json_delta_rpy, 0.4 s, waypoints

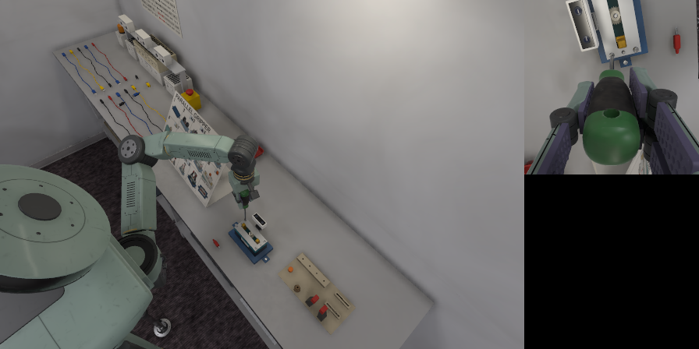R 601 -34 225, 0 0 -100, -94 35 0, 30. Base. Camera 232 -424 1094, 45 39 -81, 68 -73 3

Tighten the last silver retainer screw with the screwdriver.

{"arm": {"position": {"x": 0.4, "y": 0.4, "z": -2.0}, "rotation": {"roll": 0.0, "pitch": -0.4, "yaw": -49.2}, "grip": 0.00}, "base": {"forward": 0.0, "left": 0.1, "turn_left": 0.0}}
